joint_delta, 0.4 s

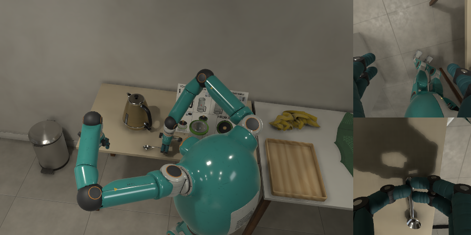R joints 115 27 -128 107 -89 31 143, 385 -33 18, 8 8 -99, -71 71 0, 0, tips 0 -10 129, 12 6 130, -12 6 130. L joints 95 103 -66 115 -66 100 -26, 336 383 333, 0 0 -100, 45 -89 0, 111, tips 0 64 145, 12 -63 146, -12 -63 146. Torso joints 486. Base. Camera -461 708 1469, 50 -48 -72, -63 -77 7

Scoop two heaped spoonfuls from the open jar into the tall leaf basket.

R485490493490478493515500t500502499i500499500m500500499 L500500500500500500500501t500500500i500499500m500500500 B500500500
